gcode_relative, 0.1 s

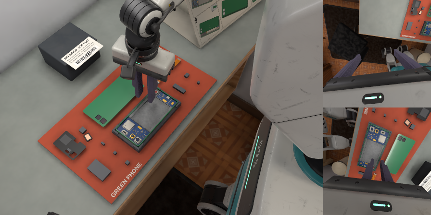R 414 -158 57, 0 0 -100, 100 -6 0, 24. L 352 284 235, 0 0 -100, 0 -100 0, 128. Camera 229 229 709, 17 -48 -86, -93 -37 2

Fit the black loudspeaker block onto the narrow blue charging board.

T1 G91 G1 X6.3 Y10.3 Z-1.0 A-0.1 B0.1 C4.2 S24.0
